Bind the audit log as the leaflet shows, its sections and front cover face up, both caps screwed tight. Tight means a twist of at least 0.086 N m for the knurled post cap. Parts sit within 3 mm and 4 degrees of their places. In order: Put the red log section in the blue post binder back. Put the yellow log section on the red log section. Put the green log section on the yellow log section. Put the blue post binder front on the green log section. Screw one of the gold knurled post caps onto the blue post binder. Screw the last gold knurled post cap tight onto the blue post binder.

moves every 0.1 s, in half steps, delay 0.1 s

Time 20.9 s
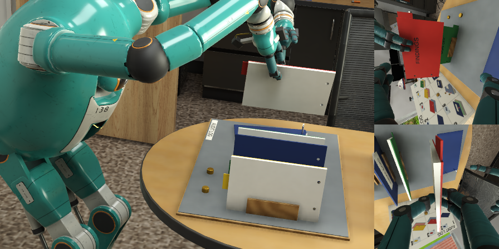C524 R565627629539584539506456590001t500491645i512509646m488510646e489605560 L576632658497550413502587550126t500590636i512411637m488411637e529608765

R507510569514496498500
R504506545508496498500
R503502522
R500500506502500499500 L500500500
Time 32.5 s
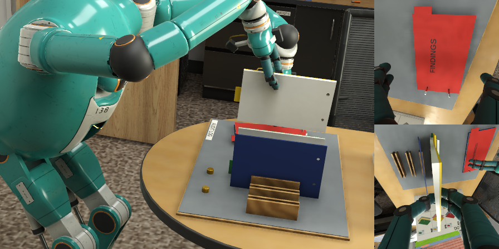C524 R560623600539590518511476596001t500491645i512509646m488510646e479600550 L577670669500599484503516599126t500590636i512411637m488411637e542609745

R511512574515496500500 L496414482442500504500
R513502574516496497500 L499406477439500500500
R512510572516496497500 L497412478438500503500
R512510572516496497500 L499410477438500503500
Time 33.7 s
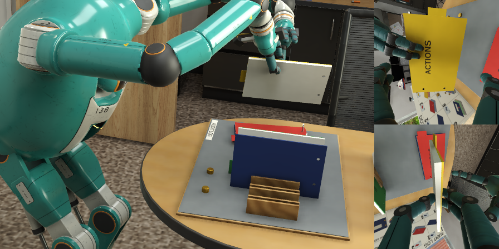C524 R566628640539580545503450587001t500491644i512510646m488510646e492608565 L576631658497550414502586550126t500590636i512411637m488411637e528606765

hold
hold
L500506494496500501500
L500510485494500502500
L502518474490502503500
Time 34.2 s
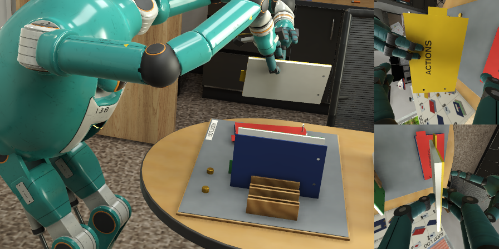C524 R566628640539580545503450587001t500491644i512510646m488510646e492608565 L576632657497549413501587549126t500590636i512411637m488411637e529607765

L504522465487502504500
L502526461489502504500
L500524460490502503500e519524479
L499518465
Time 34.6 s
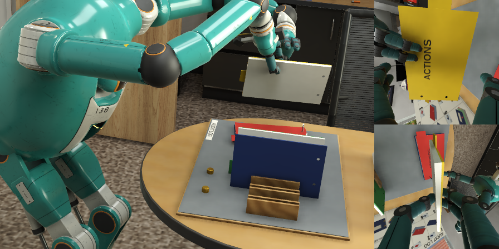C524 R566628640539581545503450587001t500491644i512510646m488510646e492608565 L576637650494542409500591542126t500590636i512411637m488411637e533614761

L499512471
L498508482
L499504490t500497502i500505503m500503502
Rm500474485 L499502496t500490507i500513508m500511507
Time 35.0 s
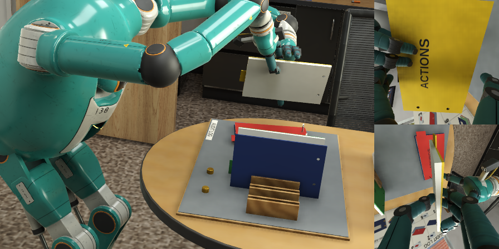C524 R566628640539580545503450587001t500491644i512510646m488510646e492608565 L576640645494540409499592540126t500590636i512411637m488411637e535615758

Lt500490507m500511507
Lt500490507i500511507m500510507
Lt500490505i500498499m500509505
Lt500490503i500497498m500498499
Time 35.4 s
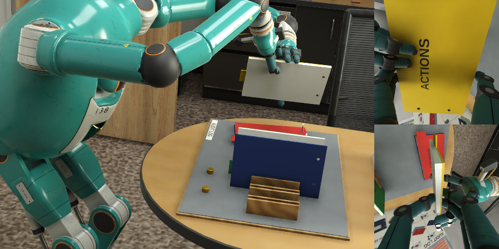C524 R566628640539581545503450587001t500491644i512510646m488510646e492609565 L576640644494540409499592540126t500579644i512421644m488422644e535615758

Lt500494502i500507503m500504502
Lt500484505i500519507m500518506
Lt500471507i500532509m500533509
Lt500464507i500533508m500535508
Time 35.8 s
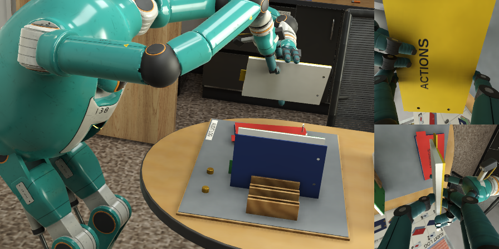C524 R566628640539581545503450587001t500491645i512510646m488510646e492609565 L576640644494540409499592540126t500576644i512423645m488424645e535615758

Lt500462507i500532508m500534508
hold
hold
hold
Rt500523487i500480490m500480489
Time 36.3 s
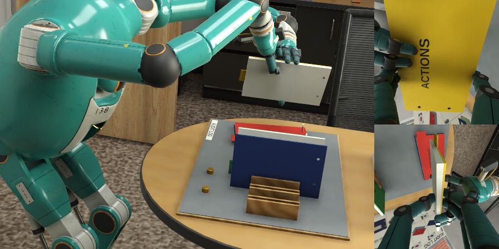C524 R566628640539581545503450587001t500491645i512510646m488510646e492609565 L576640644494540409499592540126t500576645i512423645m488423645e535615758

Rt500508496i500493497m500493497
Rt500499500i500501500m500501500
Rt500498500i500502500m500502500
R500500500t500498500i500503500m500504500
R499500498t500497500i500504500m500504500
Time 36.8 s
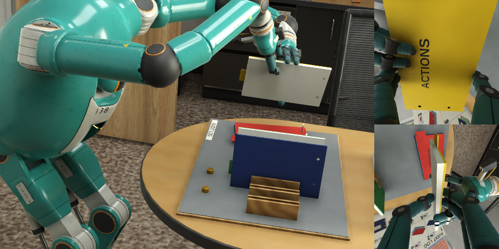C524 R566628640539580545503450587007t500487645i512512647m488512646e492608565 L576640644494540409499592540126t500576645i512423645m488424645e535615758

R494492495t500491500i500509500m500509500
R484482490t500489500
R472466479t500492500 Li500529507
R461450470t500497500
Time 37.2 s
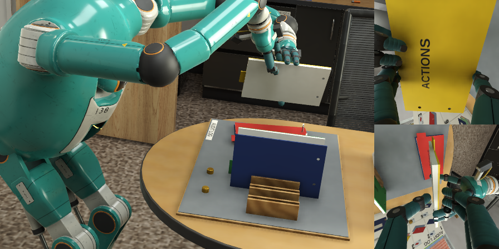C524 R563624638539580545503450587025t500477645i512520647m488520646e490607563 L576640644494540409499591540126t500576644i512424645m488424645e535615758

R457444463497500499500 L501502504504500499500
R458448459492502501500t500501500 L501508510510500499500
R469470449480506504500 L500518519525500498500
R481496439470508505500 L499530530539500498500
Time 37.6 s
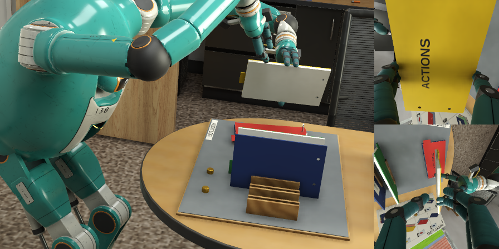C524 R555614628540583538505456590026t500478645i512521647m488521646e485600557 L576642646494548413500587548126t500576644i512424645m488424645e535613758

R496522428458512505500e489462497 L499538536547500498500e501476496
R506540420447514506500 L501542542554500498500
R509552430452512507500 L503544541556500497500e515470474
R506564446462510506500 L503546541558500496500
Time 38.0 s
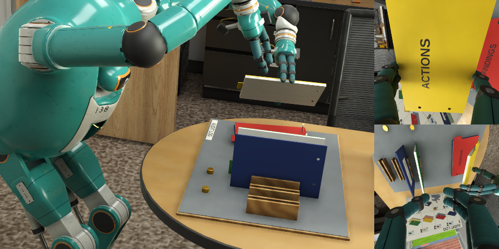C524 R555622612538592505514488598026t500478645i512521647m488521646e484594557 L576652656495577437501563577126t500576644i512424645m488424645e537607754

R504574465475508502500 L501544542558500496500
R501584483488504502500 L501546542558500496500
R501584496 L502546539555500495500
R500578500 L501548537553500496500
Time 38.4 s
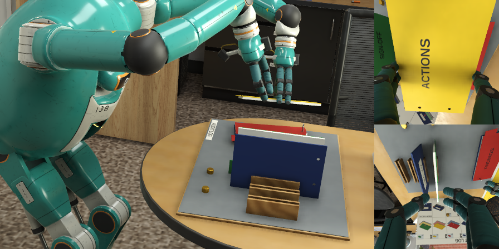C524 R556639607537593493518500598026t500478645i512521647m488521646e484601556 L577663665498596474502526596126t500576644i512424645m488424645e541605746

R498560501 L500548532543500497500
R498538501 L499550523533500498500t500460507i500528507m500534507
R500518500 L498552513518500498500
R500506500 L497552505508500499500
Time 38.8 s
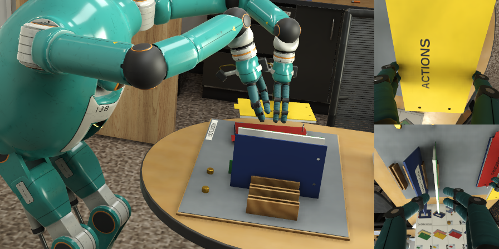C524 R556648607537593493518500598026t500478645i512521647m488521646e484606555 L577674671500600499502501600126t500576644i512424645m488424645e545607739

L498540501
L500526500
L500512500
hold
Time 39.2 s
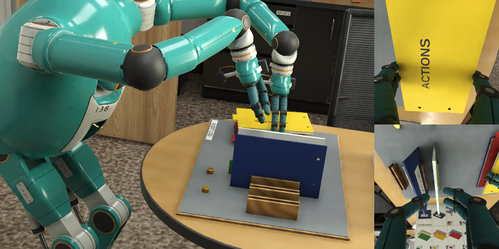C524 R556648607537593494518500598026t500478645i512521647m488521646e484606555 L577680671500600500502500600126t500576644i512424645m488424645e545610738

hold
hold
hold
Li500527507
L500496500
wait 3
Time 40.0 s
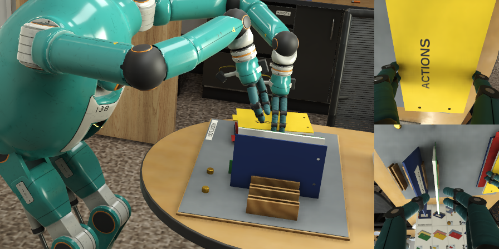C524 R556648607537593494518500598026t500478645i512521647m488521646e484606555 L577680671500600500502500600126t500576644i512424645m488424645e545610738

R502510499 L499504498
R506522500 L499508498498502501500
R512538498498500501500 L500510500
R518548496t500504500i500496500m500497500 L502510499
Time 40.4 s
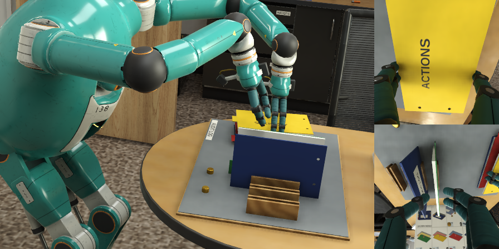C524 R557652607537593493518500598026t500478645i512521647m488521646e485609555 L577681671500600499503501600126t500576644i512424645m488424645e545611738

R520554496t500505500i500495500m500496500e506522505 L500510500
R518550496t500505500i500495500 L497508499i500526507m500535508e501496497
R514538498t500505500i500495500m500496500
R508526499t500505500i500495500m500496500 L501500497
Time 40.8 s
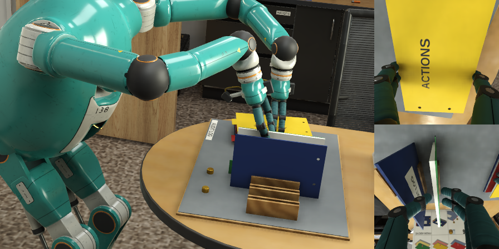C524 R561663606537593493518501598016t500483645i512516647m488517646e486613556 L577683671500600499503501600126t500576645i512424645m488424645e545611738

R502518499t500505500i500495500m500496500 L504502499
Rt500505500i500495500m500496500 L504502501
R500502500t500505500i500495500m500496500 L501500504
Rt500505500i500497500m500496500 L497500503
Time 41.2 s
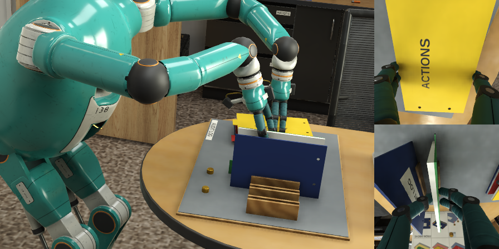C524 R561665606537593493518501598006t500488646i512511647m488512646e486615556 L577684671500600499503501600126t500576645i512424645m488424645e545611738

Rt500499500i500500499m500496501 L496504501
Rt500506498i500494498m500497499 L497508499
Rt500519490i500484493m500487494 L499508496
Rt500530481i500476488m500479488 L501506497
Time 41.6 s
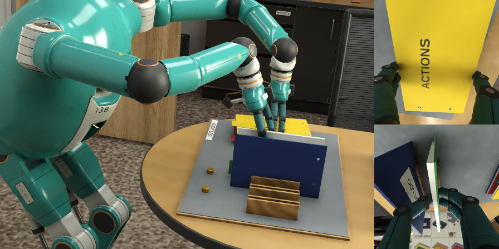C524 R561665606537593493518501598003t500490645i512510647m488510646e486615556 L577685671500600499503501600126t500576644i512424645m488424645e546612738

Rt500533478i500473485m500476486 L502504499i500525507m500536508
Rm500476487 L503502501
Rt500531479 L501500504
L499500503
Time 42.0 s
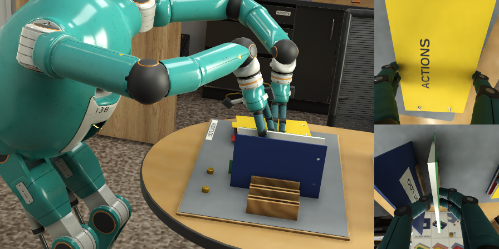C524 R561665606537593493518500598001t500491645i512509646m488510646e486615556 L577686671500600499503501600126t500576645i512423645m488424645e546612738

L496500501
L497502499
hold
hold
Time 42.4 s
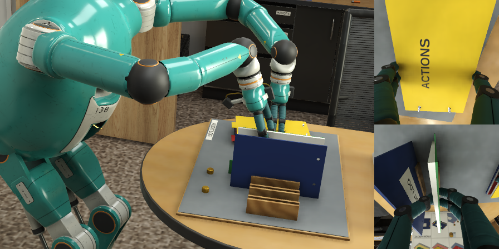C524 R561665606537593493518500598001t500491645i512509646m488510646e486615556 L577687671500600499503501600126t500576645i512423645m488424645e546612738

hold
R500488500 L502502499
R500474500 L500506500
R500454500 L500510500
R500436500 L498512501t500470507i500518506m500528507
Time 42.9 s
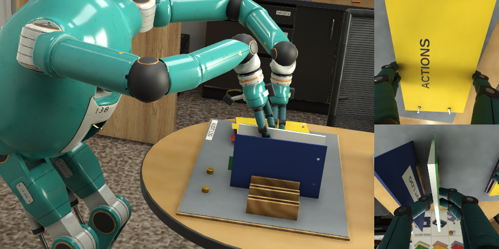C524 R561660606537593493518500598001t500491645i512509646m488510646e486612557 L577688671500600499503501600126t500576645i512423645m488424645e546613738

R500416500 L500510500t500490503i500506502m500509503
R500400500 Lt500501500i500499500m500499500
R500390500e500438513 L500502500t500502500i500498499m500498499
R502388499e498436515 Lt500503499i500497498m500497498
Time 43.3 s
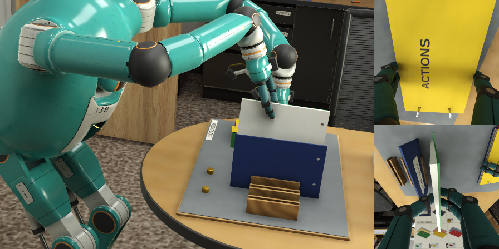C524 R561637606537593493518501598001t500491645i512509646m488510646e487602558 L577690671500600499503501600126t500579644i512421644m488421644e546614737

R501394502501500497500 L498502501t500503498i500496497m500496497
R501410508504498499500 Lt500513491i500488492m500488492
R503442516506498500500 Lt500511492i500490493m500491493
R505472523510498499500 L500498500i500494496m500494496
